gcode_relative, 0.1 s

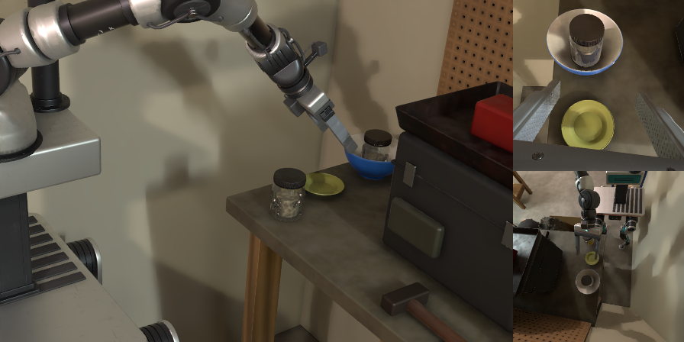R 137 703 136, 9 64 -77, 99 -14 0, 99. Camera 1368 -446 931, -70 53 -47, 57 82 7

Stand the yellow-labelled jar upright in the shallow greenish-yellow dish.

G91 G1 X4.1 Y-22.8 Z-1.4 A-1.1 B0.0 C-0.2 S101.3
